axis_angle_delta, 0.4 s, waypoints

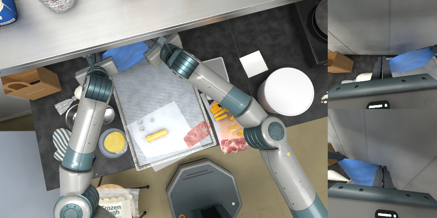R 969 150 248, 78 41 -47, 46 -89 0, 4. L 925 339 235, 69 12 -72, 17 -99 0, 4. Camera 588 154 965, 10 -2 -99, -25 -97 -1

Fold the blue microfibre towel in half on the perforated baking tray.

right position: 0.0 0.1 0.0; rotation: -0.38 0.91 -0.16 0.7; gripper: 0.4
left position: 0.0 0.1 0.0; rotation: -0.07 0.21 -0.98 0.2; gripper: 0.3
